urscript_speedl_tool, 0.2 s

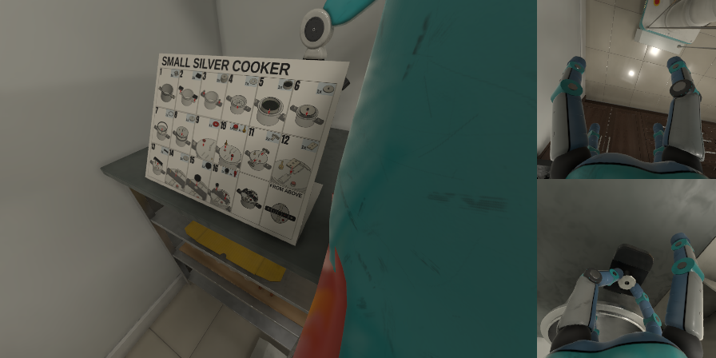R 110 197 526, 0 100 0, -77 0 -64, 18, tips 0 -15 123, 77 0 121, 0 16 123, -82 0 119. L -342 125 -232, 0 100 0, 87 0 50, 126, tips 0 73 123, 73 0 123, 0 -73 123, -73 0 123. Base. Head -60 38. Camera 291, 0 62 79, 100 0 0

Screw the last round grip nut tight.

speedl(in_tool([0.000, 0.000, 0.000, 0.00, 0.00, 0.00]), a=5) # right
rq_move(215) # right
set_thumb([0.000, -0.029, 0.008]) # right
set_index([0.000, 0.000, 0.000]) # right
set_middle([0.000, 0.036, 0.011]) # right
set_ring([0.000, 0.000, 0.000]) # right
speedl(in_tool([0.000, 0.000, 0.000, 0.00, 0.00, 0.00]), a=5) # left
rq_move(0) # left
set_thumb([0.000, 0.000, 0.000]) # left
set_index([0.000, 0.000, 0.000]) # left
set_middle([0.000, 0.000, 0.000]) # left
set_ring([0.000, 0.000, 0.000]) # left
set_base([0.000, 0.000, 0.00])
set_head([0.00, 0.00])
